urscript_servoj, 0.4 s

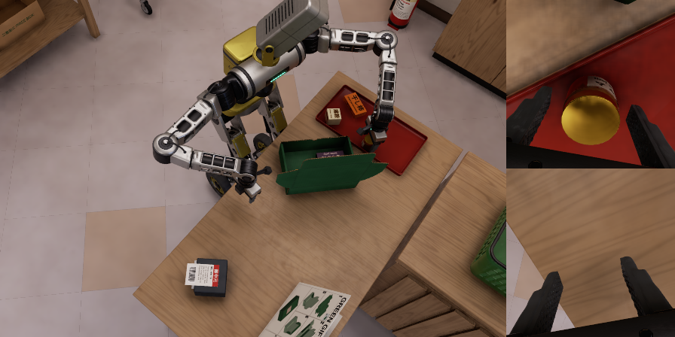R joints 114 81 -121 124 -90 83 -47, 336 -335 872, 0 0 -100, 100 0 0, 60. L joints 99 46 -112 95 -85 74 -72, 471 236 840, 0 0 -100, -88 48 0, 77. Torso joints 348. Base. Camera 817 -807 2448, -31 32 -90, 65 76 5
servoj([1.9978, 1.4104, -2.1089, 2.1702, -1.5781, 1.4403, -0.8267]) # right
rq_move(115) # right
servoj([1.7237, 0.8109, -1.9573, 1.6651, -1.4911, 1.2868, -1.2517]) # left
rq_move(76) # left
set_torso([0.348])
set_base([0.000, 0.000, 0.0000])

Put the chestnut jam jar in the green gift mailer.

servoj([1.7222, 0.8088, -1.9566, 1.6609, -1.4911, 1.2867, -1.2537]) # left
rq_move(150) # left
